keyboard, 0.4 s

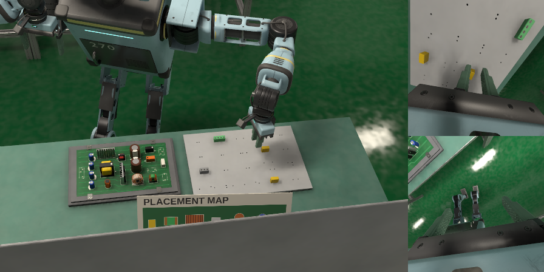R -464 1133 1314, 0 100 0, -98 0 19, 110. L 256 1340 1124, -1 100 0, -32 0 95, 24. Base. Camera 2267, 4 76 65, 100 -6 0

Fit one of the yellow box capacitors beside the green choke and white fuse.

R> a1 L> d31 f18 w8 e8
